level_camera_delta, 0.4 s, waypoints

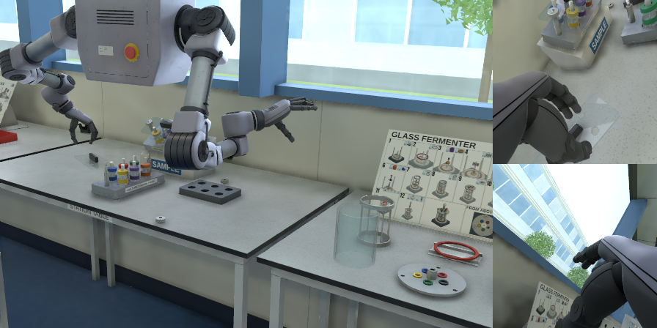R 179 323 1642, 83 50 26, 48 -87 15, 96, tips 15 -12 123, 26 105 124, 5 106 125, -16 106 122, -40 102 103. L -649 515 2113, 0 100 0, -96 0 -30, 43, tips 15 -17 124, 23 -75 126, 5 -76 125, -11 -40 66, -27 -38 59. Base. Camera 1425, 1 27 96, 100 -3 0

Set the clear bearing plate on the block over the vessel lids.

R501500500t500500500i500500500m500500500r500500500l500500500 L511538558500473500489t500496500i500505500m500506500r500500500l500500500 B500500500
